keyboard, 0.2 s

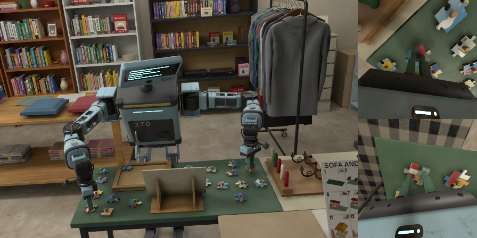R -471 940 1310, 0 100 0, -36 -1 93, 26. L 316 915 1551, 1 100 0, -76 0 -65, 11. Base. Camera 962, -2 38 93, 100 6 0

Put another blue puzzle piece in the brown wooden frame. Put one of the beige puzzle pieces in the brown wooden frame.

L> a28 r23 w2 x11
